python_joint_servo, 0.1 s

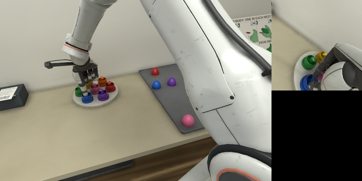R joints -4 37 93 -49 24 54, 776 16 69, 0 0 -100, 94 -34 0, 1, tips 23 50 177, 23 82 179, 9 62 95, -14 59 84, -30 58 76. Torso joints 494. Base. Camera 42 215 521, 70 -47 -55, -59 -81 -6
arm.servo_j([-0.069, 0.643, 1.622, -0.850, 0.424, 0.946])
arm.gripper.move(0.001)
arm.move_thumb(0.023, 0.050, 0.177)
arm.move_index(0.023, 0.082, 0.179)
arm.move_middle(0.009, 0.062, 0.095)
arm.move_ring(-0.014, 0.059, 0.084)
arm.move_little(-0.030, 0.058, 0.076)
torso.move(0.494)
base.move(0.000, 0.000, 0.000)

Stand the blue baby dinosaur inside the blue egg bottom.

arm.servo_j([-0.068, 0.643, 1.621, -0.851, 0.425, 0.945])
arm.gripper.move(0.000)
arm.move_middle(0.009, 0.062, 0.094)
arm.move_ring(-0.015, 0.059, 0.084)
arm.move_little(-0.030, 0.057, 0.076)
